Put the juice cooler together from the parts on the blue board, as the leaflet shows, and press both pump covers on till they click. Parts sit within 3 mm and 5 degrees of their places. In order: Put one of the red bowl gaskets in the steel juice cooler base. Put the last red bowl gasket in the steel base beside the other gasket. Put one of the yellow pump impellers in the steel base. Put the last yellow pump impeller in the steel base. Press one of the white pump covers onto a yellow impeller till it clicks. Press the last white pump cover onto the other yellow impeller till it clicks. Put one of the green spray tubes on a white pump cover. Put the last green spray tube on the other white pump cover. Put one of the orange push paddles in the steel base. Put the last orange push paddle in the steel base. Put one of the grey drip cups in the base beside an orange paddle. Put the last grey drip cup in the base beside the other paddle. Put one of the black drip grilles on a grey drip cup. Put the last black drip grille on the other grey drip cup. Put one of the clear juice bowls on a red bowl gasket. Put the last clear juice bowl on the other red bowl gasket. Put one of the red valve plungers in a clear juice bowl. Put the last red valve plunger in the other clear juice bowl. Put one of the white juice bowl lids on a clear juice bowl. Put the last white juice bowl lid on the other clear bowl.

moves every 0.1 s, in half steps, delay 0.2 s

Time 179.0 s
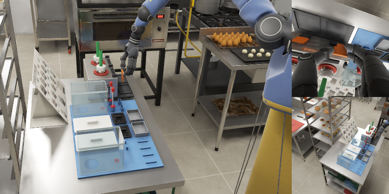C531 R481708677475596490544502410037t500469676i515523677m485532678e579542692

R476520501
R487514493
hold
hold
hold
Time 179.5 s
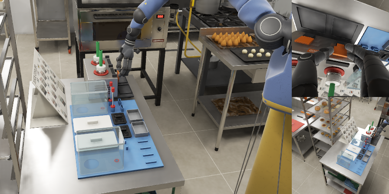C531 R475712680475596491544503410037t500469676i515523677m485532678e575546692

hold
hold
hold
R500498497
hold
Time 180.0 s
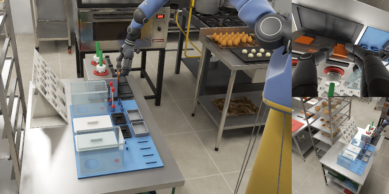C531 R476712680474596491543503410037t500469676i515523677m485532678e574546692

hold
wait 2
R497498497500498500500
R494500497
R494502497499498501500
R496502496
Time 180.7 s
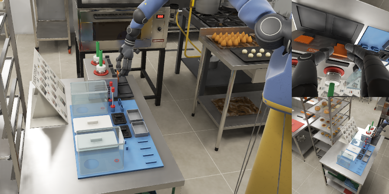C531 R475712679474596491544503410037t500469676i515523677m485532678e574547692

R496500496
R497500497
R500502497
R501502499
R501502499
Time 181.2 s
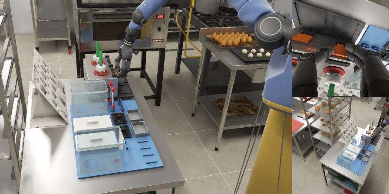C531 R473714679474596490545502411037t500469676i515523677m485532678e573548692

R501502499
R501502499
R500502500
R501504499
R501506499
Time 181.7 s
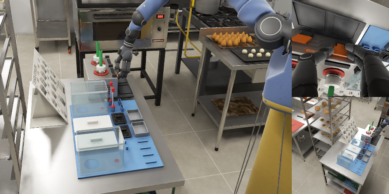C531 R473715679474596490545503411037t500469676i515523677m485532678e572549692

R501506499
R501506499
R503506497
R503508497e489522503
R501508499e487526504
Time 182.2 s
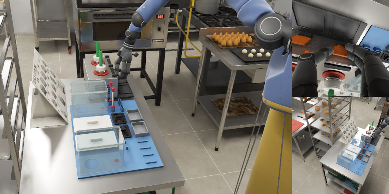C531 R473718679474596490545503411037t500469676i515523677m485532678e571551692

R501506499
R501506499
R503504497
hold
R501496499
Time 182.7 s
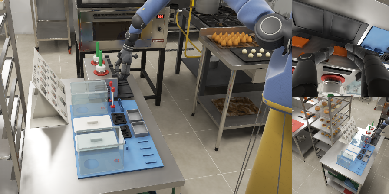C531 R473720679474596490545503411037t500469676i515523677m485532678e570553693

hold
hold
hold
hold
hold
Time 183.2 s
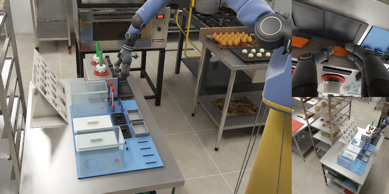C531 R473720679474596490545503411037t500469676i515523677m485532678e570553693

Rt500504500i500499500m500493499
Rt500501500i500499500m500498500
Rt500499500i500501500m500501500
Rt500498500i500503500m500502500
Rt500497499i500505500m500503499
Rt500495499i500508500m500505499
Rt500494500i500512501m500505500
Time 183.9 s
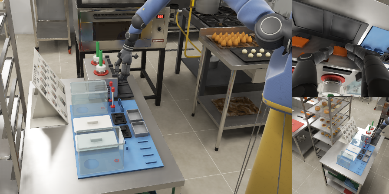C531 R473720679474596490545503411042t500466676i515525677m485535679e570553693

Ri500510501m500503500
Ri500507501m500501500
hold
R504492499
R508474500
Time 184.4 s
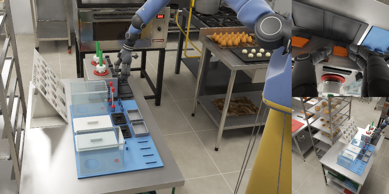C531 R473720679474596490545503411055t500460676i515538678m485539678e570553693

R513460496
R518458487501500499500
R523468469501502496500i500499500m500499500
R533480442501506493500t500503500i500497500m500497500
R540490418501508490500t500504500i500495500m500495500
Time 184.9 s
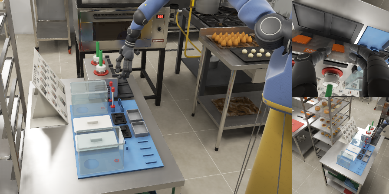C531 R477712676475596491544503410056t500460676i515538678m485539678e574547692

R543498407503508489500t500504500i500495500m500495500
R543506401504508487500t500509500i500495500m500490500
R537514401504510484500t500509500i500495500m500495500
R533520400504512484500t500508500i500490500m500495500
R528528403504512484500i500495500m500495500
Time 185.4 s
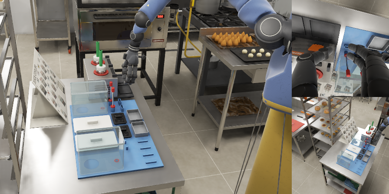C531 R487713652485599495537501407038t500470676i515531678m485529678e569545687

R528536403504510484500t500504500i500495500m500495500
R528540405503510486500i500497500m500495500
R529540413503508489500m500499500
R525540431503506492500i500499500m500499500
R519540453t500501500i500498500m500498500
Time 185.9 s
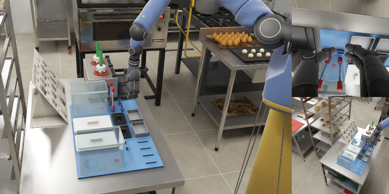C531 R494723627497600500527500404025t500476676i515523678m485524678e553557680

R510538476500502497500t500500501i500499500m500499500
R506528494t500502500i500498500m500498500
R503514500t500501500i500500499m500499500
Rt500500499i500501500
Rt500499500i500501500
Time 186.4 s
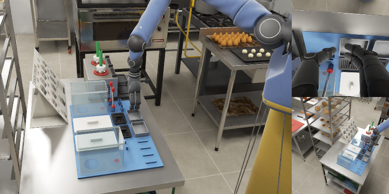C531 R497732620500600500526500403022t500477677i515521678m485522678e546565677

hold
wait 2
R503496503
Re499510504
hold
hold
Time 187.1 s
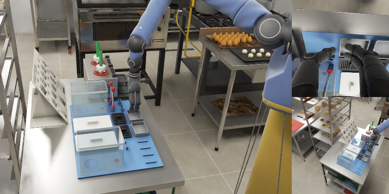C531 R496732620500600500526500403023t500476676i515522678m485522678e547566677

hold
R503512503t500501500i500499500m500498500
R504528504t500503499m500498499
R503532503t500509497i500493498m500493498
R503526500t500502500i500499500m500498500
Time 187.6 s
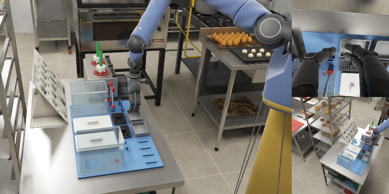C531 R497735621500600500526500403021t500477676i515521678m485520678e545568677

R503514500t500507498i500494498m500494498
Rt500500501i500499500m500500501
Rt500497501i500501501m500503501
Rt500500502i500500502m500500502
Rt500502501i500498501m500497501
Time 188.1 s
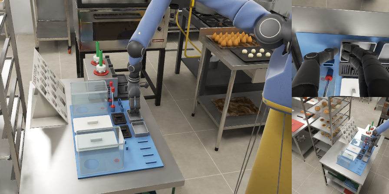C531 R497739621500600500526500403012t500482675i515517677m485517677e544570676

Rt500504500i500496500m500495500
Rt500505500i500495500m500494500
Rt500504500i500495500m500494500
Rt500504500i500495500m500495500
Rt500504500i500495500m500495499
